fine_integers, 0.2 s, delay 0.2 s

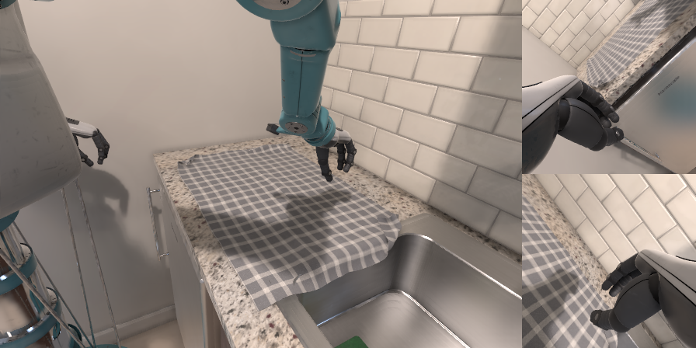R 380 -621 1036, 17 -21 -96, 84 -49 25, 35, tips 15 22 124, 21 72 125, 4 72 125. L 308 31 976, 12 -13 -98, -66 73 -18, 10, tips 15 -34 124, 21 -59 125, 4 -60 125. Camera -243 -619 1324, 85 25 -46, 30 -95 5
38038,-62073,103587,25027,14129,608,3466,1498,2201,12423,2099,7165,12529,406,7170,12488,30770,3143,97563,-11013,28646,-2558,985,1513,-3439,12419,2078,-5893,12536,423,-5954,12490

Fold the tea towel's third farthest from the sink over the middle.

39712,-52109,103564,25434,14871,545,3494,1476,2156,12394,2044,7249,12612,404,7175,12485,30777,3128,97564,-11012,28648,-2559,994,1519,-3448,12419,2104,-5867,12525,425,-5972,12498
